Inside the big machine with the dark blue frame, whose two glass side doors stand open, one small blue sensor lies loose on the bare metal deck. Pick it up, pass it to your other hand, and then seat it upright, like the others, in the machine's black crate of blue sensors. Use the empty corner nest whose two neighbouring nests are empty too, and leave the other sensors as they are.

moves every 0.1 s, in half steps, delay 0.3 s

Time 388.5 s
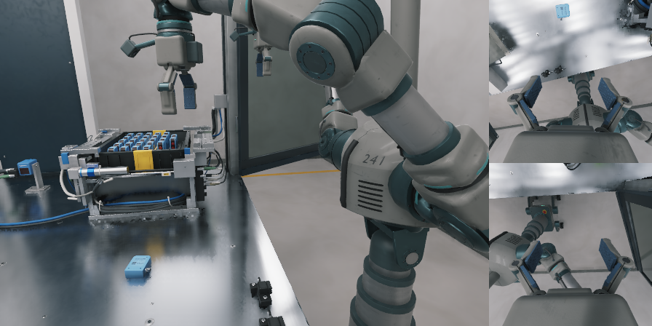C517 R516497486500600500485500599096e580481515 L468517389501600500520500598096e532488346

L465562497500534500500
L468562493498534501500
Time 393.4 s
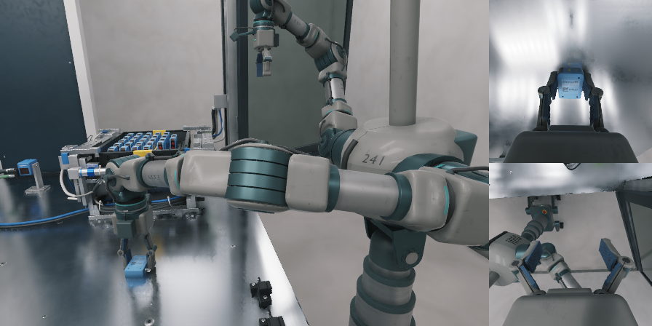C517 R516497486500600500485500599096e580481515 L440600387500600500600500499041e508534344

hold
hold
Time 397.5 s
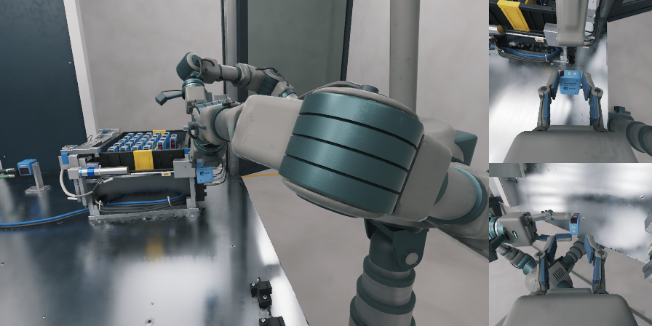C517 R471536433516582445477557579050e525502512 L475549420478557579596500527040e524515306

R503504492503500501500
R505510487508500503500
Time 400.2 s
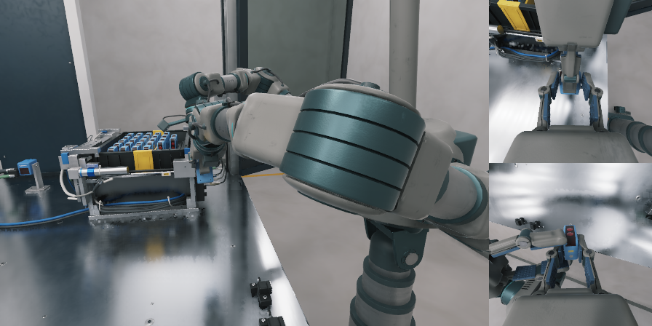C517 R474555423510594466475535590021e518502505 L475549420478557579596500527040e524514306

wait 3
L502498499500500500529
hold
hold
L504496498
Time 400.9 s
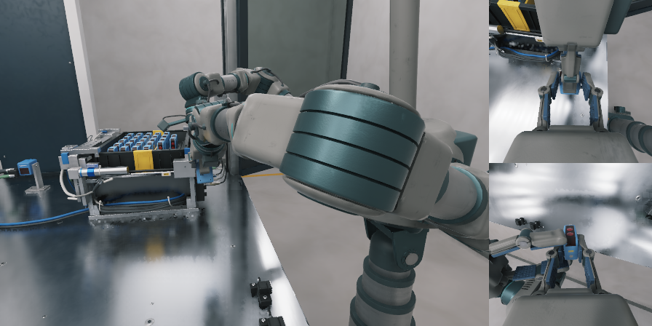C517 R474555423510594466475535590021e518502505 L475549420478557579596500527040e524515306

hold
hold
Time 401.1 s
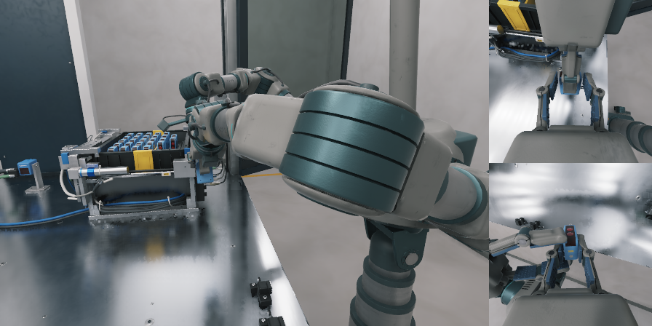C517 R474555423510594466475535590021e518502505 L475549420478557579596500527052e524515306

L505492491
L506482480
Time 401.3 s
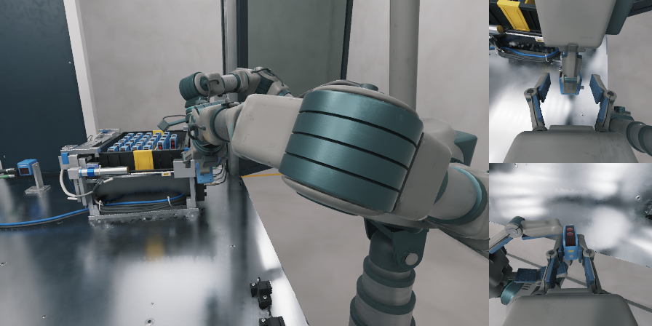C517 R474555423510594466475535590021e518502505 L475549421478557579596500527070e524515307

L511472466
L514462456
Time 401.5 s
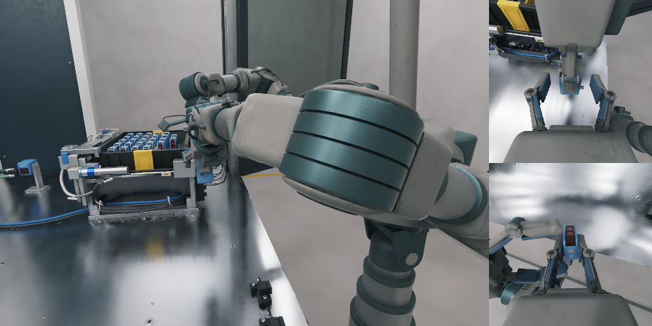C517 R474555423510594466475535590021e518502505 L475549420478557579596500527070e524515306

L517456448e527498463
L518454445
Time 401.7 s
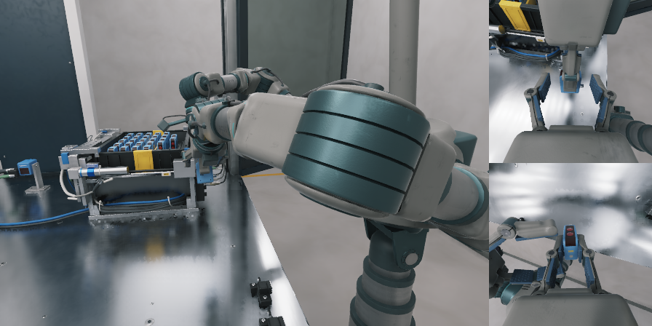C517 R474555423510594466475535590021e518502505 L475548419478557579596500527070e525515305

L519454447
L518454445
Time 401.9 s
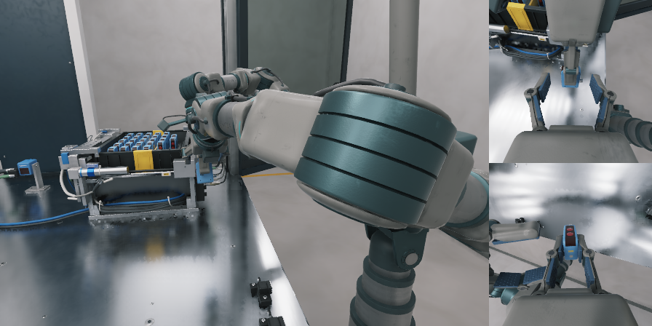C517 R474555423510594466475535590021e518502505 L476544414478557579596500527070e528515301

L515460448
L512470459
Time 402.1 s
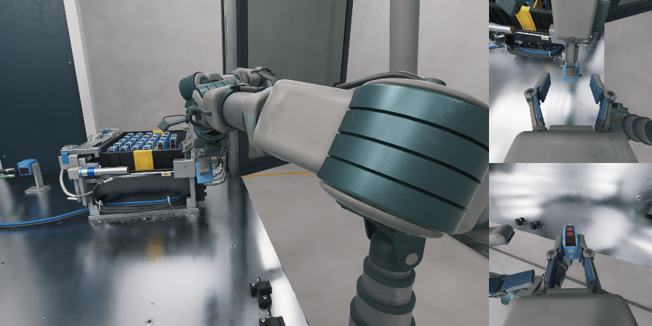C517 R474555423510594466475535590021e518502505 L478540408478557579596500527070e531514297

L507482472e512500488
L503492488e506498495
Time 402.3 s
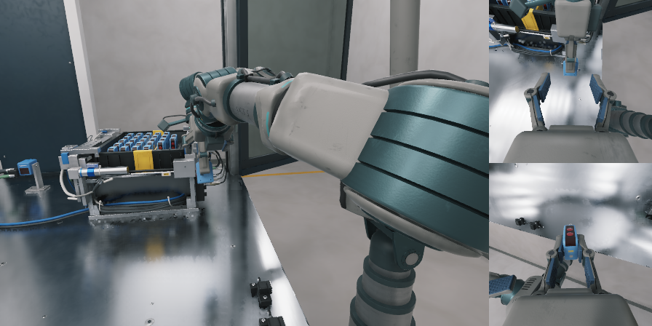C517 R474555423510594466475535590021e518502505 L480535402478557579596500527070e535514292

Le498502501
hold
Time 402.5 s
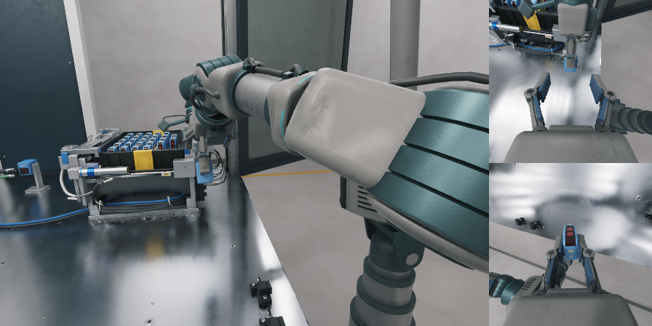C517 R474555423510594466475535590021e518502505 L481532398478557579596500527070e537515289

L503496501
hold
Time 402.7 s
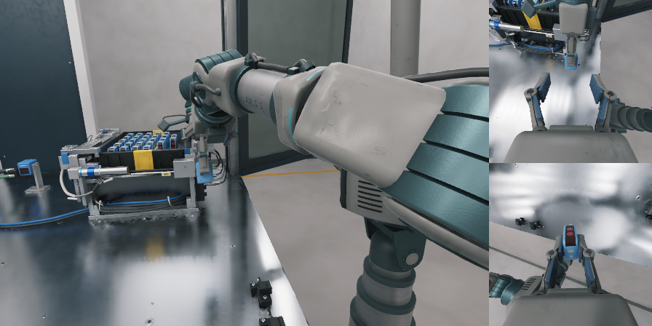C517 R474555423510594466475535590021e518501505 L481531396478557579596500527070e538514289

hold
L503496501
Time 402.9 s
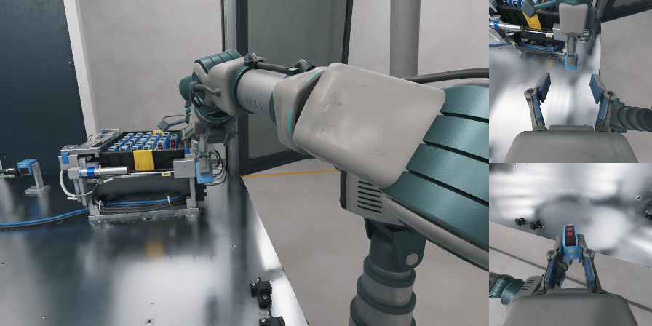C517 R474555423510594466475535590021e518502505 L481531396478557579596500527070e538514289

hold
L503498501
hold
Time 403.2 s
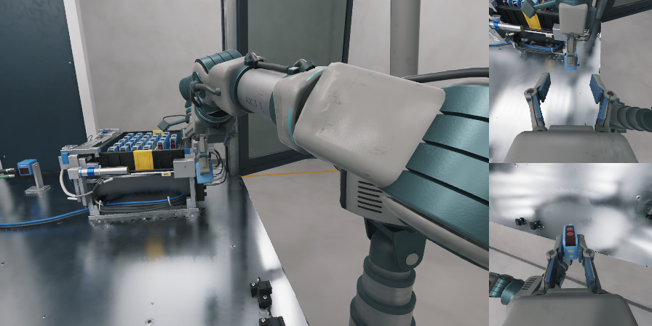C517 R474555423510594466475535590021e518502505 L481531396478557579596500527070e538514289

hold
R502494499500504500500
R500490500501508497500
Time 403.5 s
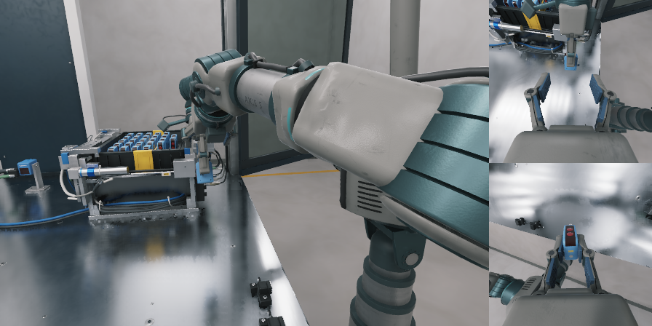C517 R474555423510594466475535590021e518502505 L481531397478557579596500527070e538514289

R501488502503514496500
R504486503505518496500
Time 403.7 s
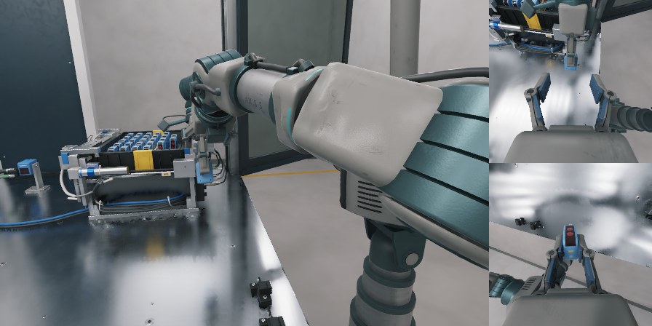C517 R474555423510594466475535590021e518502505 L481531397478557579596500527070e538514289

R503482505506522495500
R501478506507526492500
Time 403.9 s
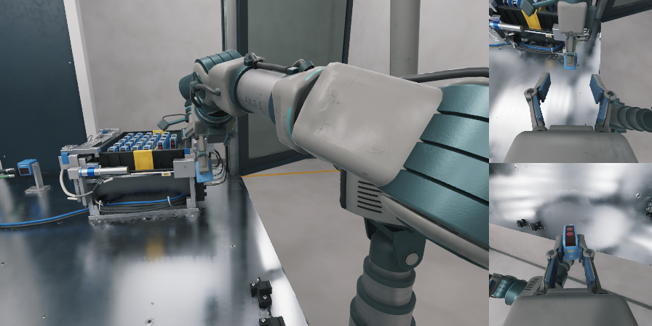C517 R474554423510594466479535591021e518501505 L481531397478557579596500527070e538514289

R497476508509530491500
R495476509509532491500e497494488
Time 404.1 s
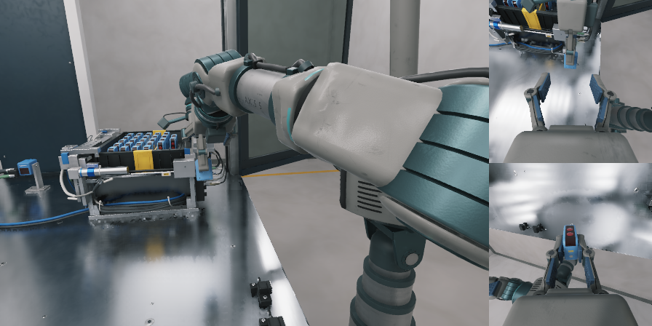C517 R474553424509594467487534593021e519500504 L481531397478557579596500527070e538514289

R497478508509534491500e493504494
R498480510509534491500e495500494
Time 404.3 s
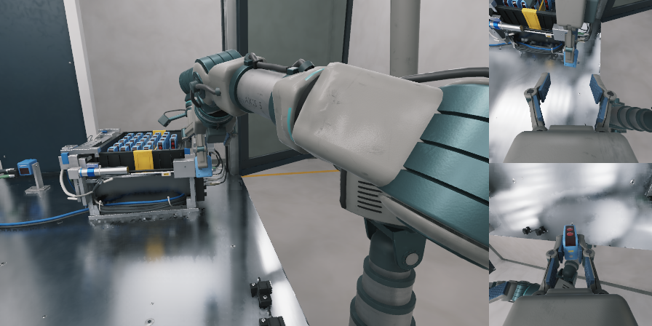C517 R474551425509595469498531595021e520498503 L481531397478557579596500527070e538514289

R498480510509534491500e496496491
R497478508508534494500e494498492
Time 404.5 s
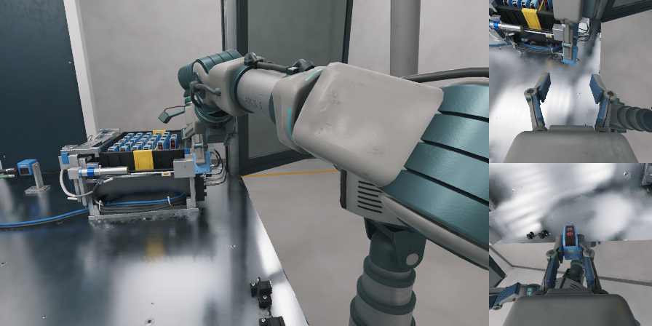C517 R473549426508595471511528595021e521497502 L481531396478557579596500527070e538514289

R496480511508534494500e496498491
R495480513508536494500e497500493
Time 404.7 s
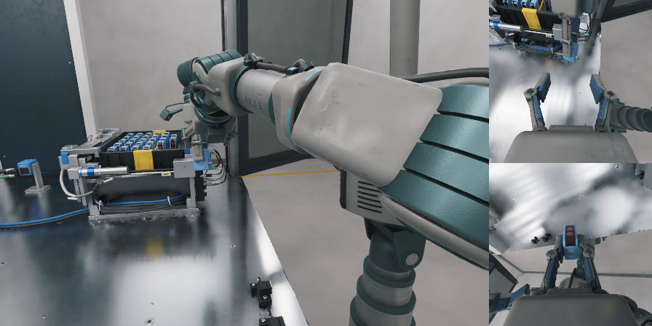C517 R472547427508596473524524594021e521497502 L481531397478557579596500527070e538514289

R493480514508536494500e493504494
R492480517508534494500e497498493
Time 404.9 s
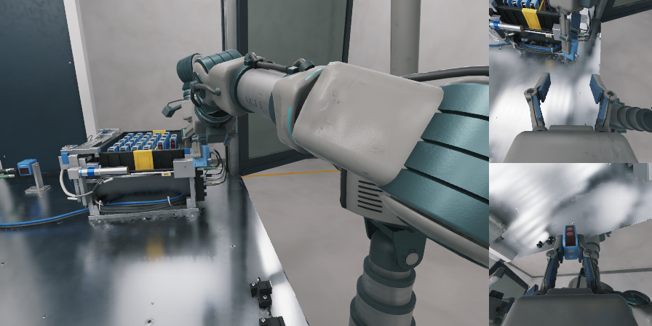C517 R472545428507597475537521591021e521496502 L481531397478557579596500527070e538514289

R492484517508534494500e499492489
R494484516509536496500e497498493
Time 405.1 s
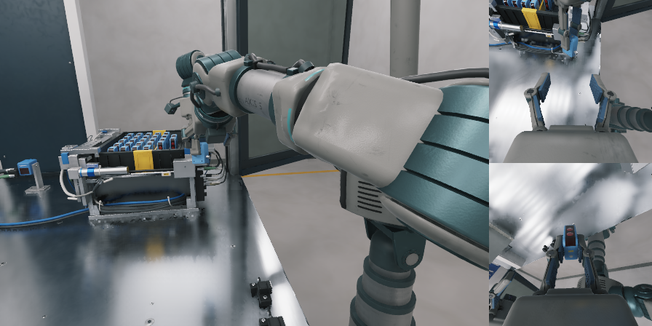C517 R471543429506597477549517585021e521496502 L481531396478557579596500527070e538514289

R494486516509536496500e494504496
R492486517509536496500e495500494
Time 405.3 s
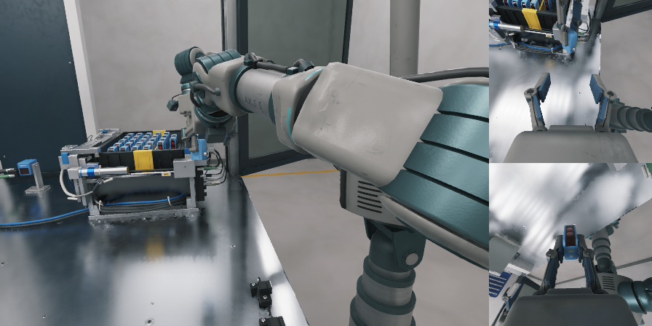C517 R470541431506598479560513579021e521496501 L481531397478557579596500527070e538514289

R492486517507534497500
R493486519507534497500e499498494
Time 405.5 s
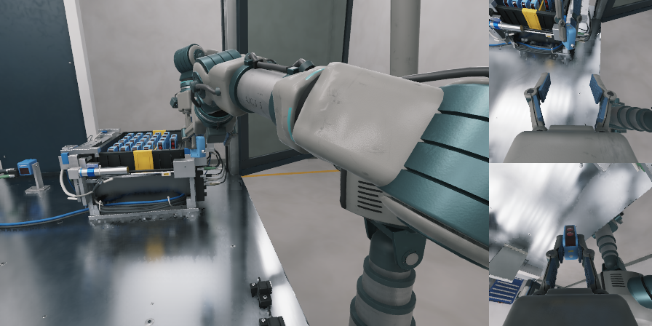C517 R469540433505598482571509570021e521495501 L481531396478557579596500527070e538514289

R492486517507536497500e493506494
R490486516508536498500e492502493
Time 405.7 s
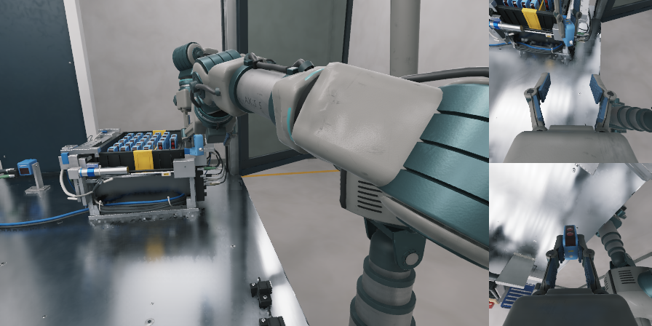C517 R468539435505599484580506560021e521495501 L481531397478557579596500527070e538514289

R490488516508536498500
R492490517508536498500
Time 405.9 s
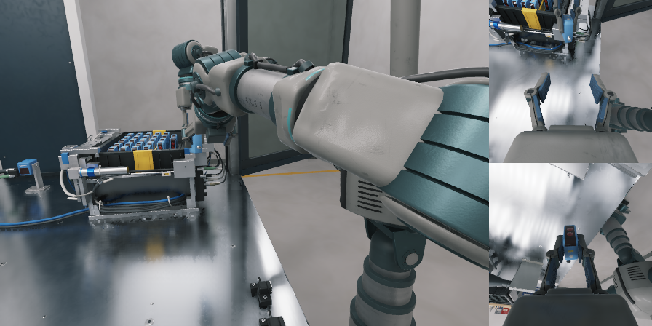C517 R467538437504599486587503549021e521495501 L481531397478557579596500527070e538514289

R492490517506536499500
R491490518506536499500e494500492
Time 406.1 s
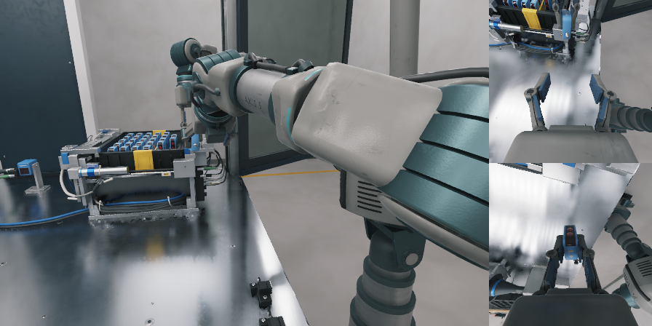C517 R465537439503599488593501537021e521495500 L481531397478557579596500527070e538514289

R491490518506536499500e489508496
R491490518506536499500e490506494
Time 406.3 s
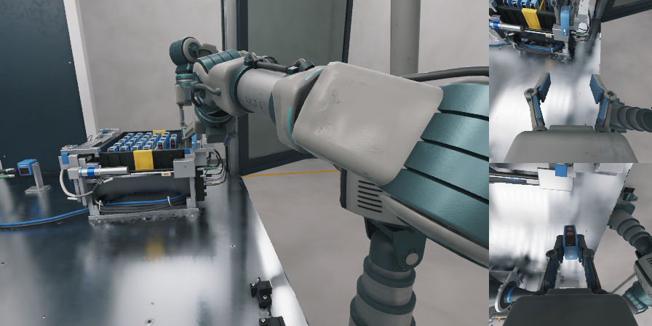C517 R464536441503600491597500524021e522494500 L481531397478557579596500527070e538514289

R489490519507536501500
R489490519507534501500
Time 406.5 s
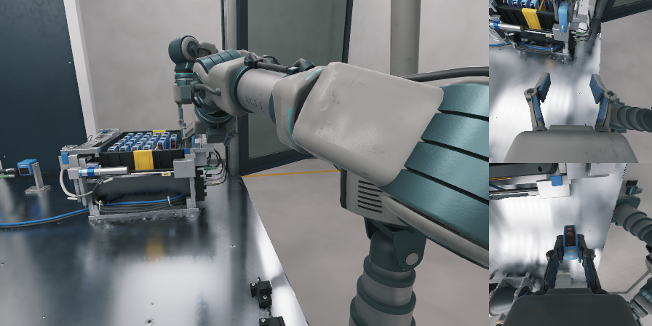C517 R463535443502600493599499510021e522493499 L481531397478557579596500527070e538514289

R489490519507534501500
R489490519505536502500
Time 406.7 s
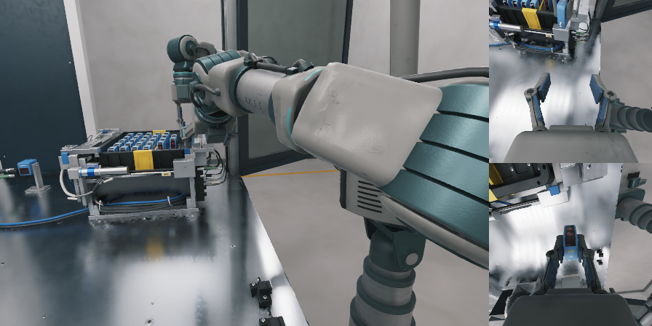C517 R461534445501600494600498497021e521494499 L481531397478557579596500527070e538514289

R489492519505536502500
R490492516503536501500e491506495
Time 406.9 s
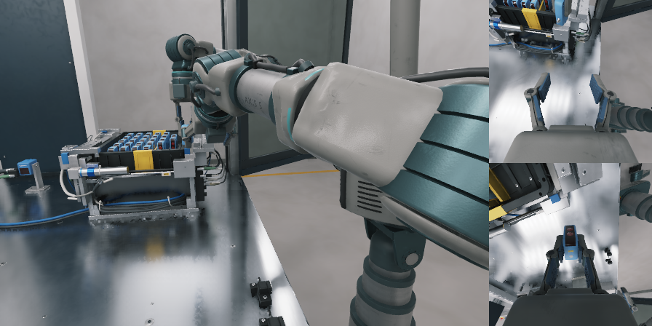C517 R460534447501600497599499484021e522493498 L481531397478557579596500527070e538514289

R490494516500536500500e485516501
R489496519500536500500e487514502
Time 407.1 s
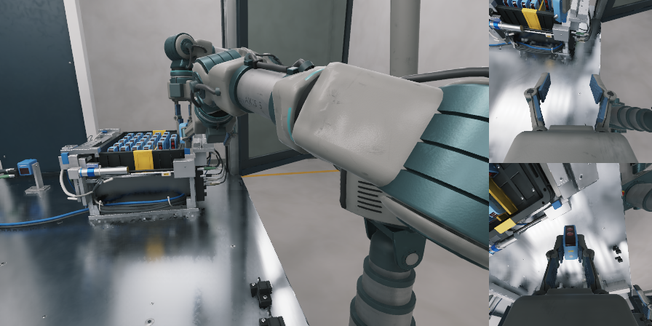C517 R458533449500600499595500470021e522492497 L481531397478557579596500527070e538514289

R490496520500536500500
R492494517500534500500
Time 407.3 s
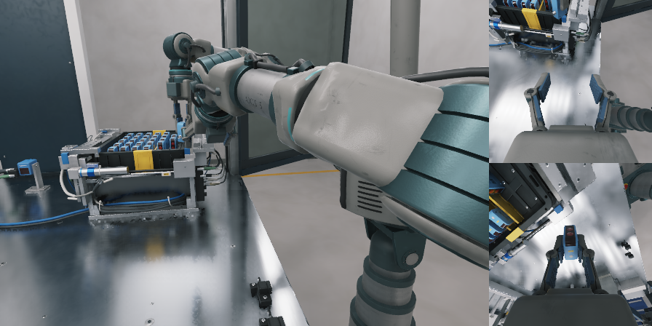C517 R457532451500600499591500458021e522492497 L481531396478557579596500527070e538514289

R497494508501520502500
L504496498
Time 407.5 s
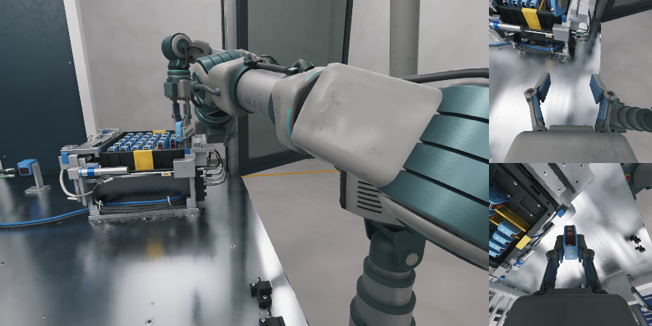C517 R455533453500600499584500445021e521493498 L481531397478557579596500527070e538514289

hold
R504498498500500500500
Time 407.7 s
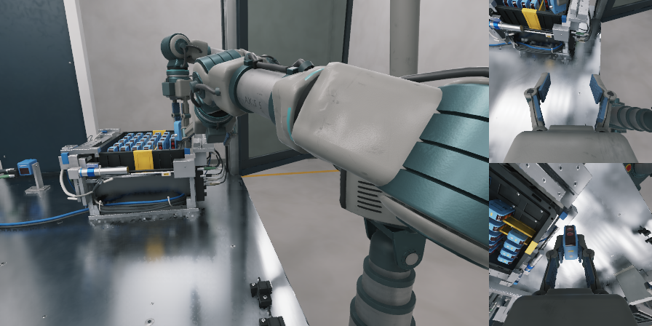C517 R454532455500600499577499436021e521493498 L481531397478557579596500527070e538514289

R503496501500504500500
R497496508500516500500
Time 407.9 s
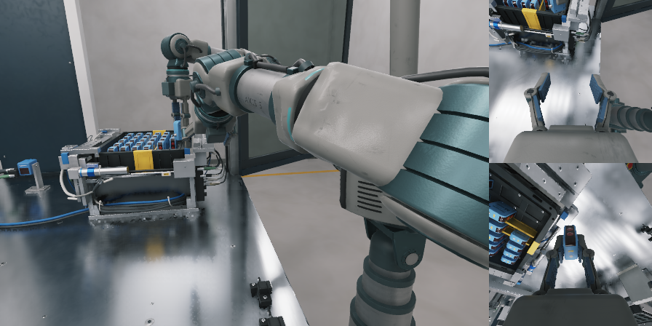C517 R454532455499600500576500435021e521493498 L481531397478557579596500527070e538514289

R493494512500528500500
R489496514500534500500
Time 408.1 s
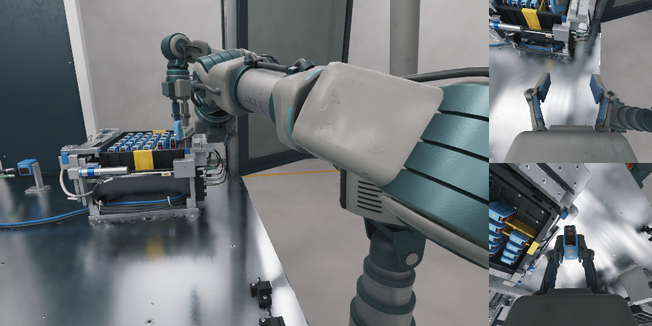C517 R454532455499600500576500435021e521493498 L481531397478557579596500527070e538514289

R489496514500536500500
R489498514500536500500e487512495
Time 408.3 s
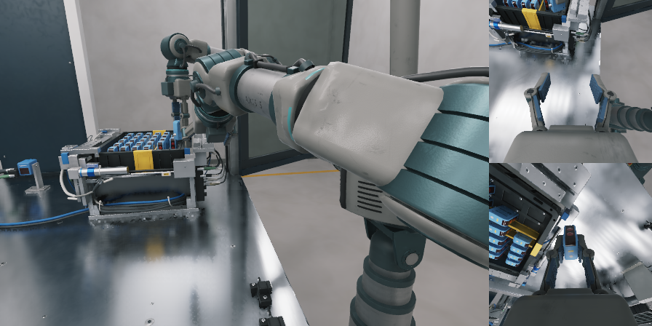C517 R453532456500600500571500430021e521493498 L481531397478557579596500527070e538514289

R492498515500536500500e483518501
R492500515500536500500e487514500
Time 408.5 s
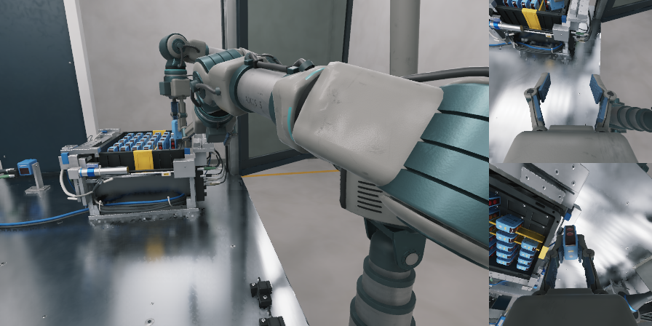C517 R452532458500600500561500421021e521492497 L481531397478557579596500527070e538514289

R491500513500536500500
R491500513500536500500
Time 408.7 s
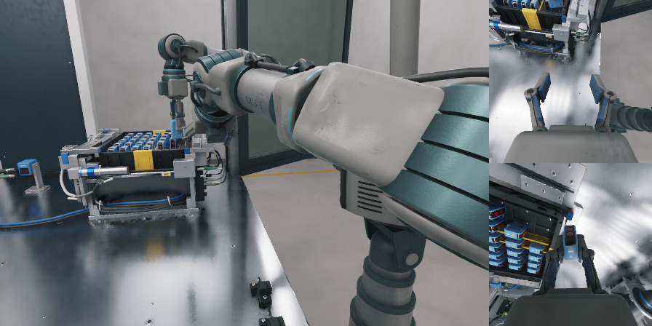C517 R450532459500600500550500413021e521493497 L481531396478557579596500527070e538514289

R492498515501536502500
R492498515501536502500
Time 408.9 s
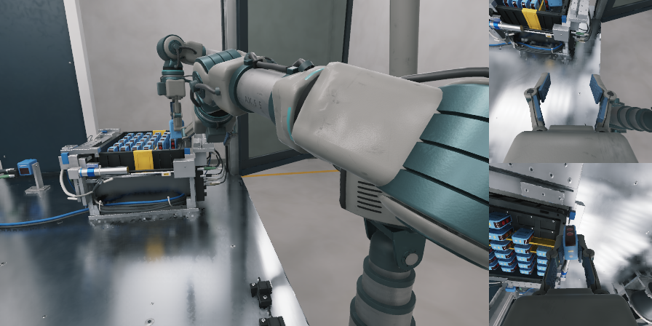C517 R449532461500600499537499407021e520494497 L481531397478557579596500527070e538514289

R495498513500536500500
R494498512500536500500
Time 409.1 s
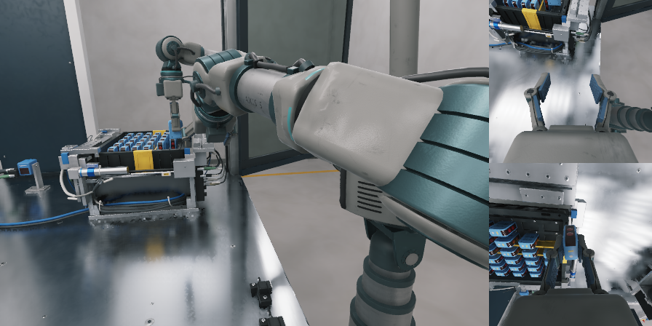C517 R448533463500600499524499403021e519494497 L481531397478557579596500527070e538514289

R494498510500536500500
R494500510500536500500e488508493
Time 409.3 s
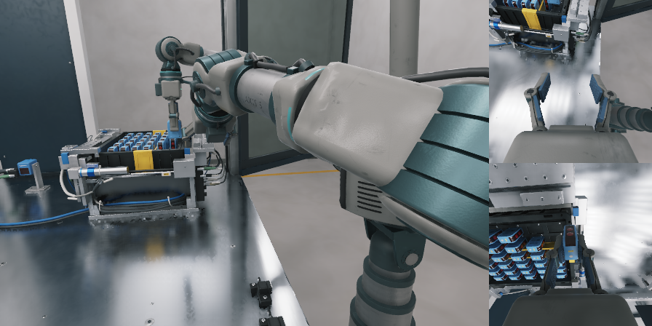C517 R447533464500600499511500401021e520494497 L481531397478557579596500527070e538514289

R494500510501536502500e485510496
R494500510500536500500e487510495
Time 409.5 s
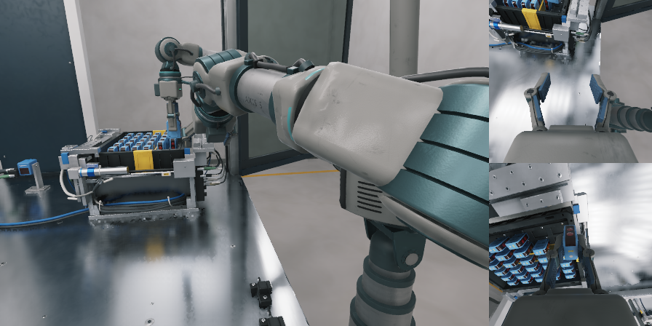C517 R446533466500600499497499400021e520494496 L481531397478557579596500527070e538514289

R495500509500536500500e488508493
R495502509500536500500e488508494
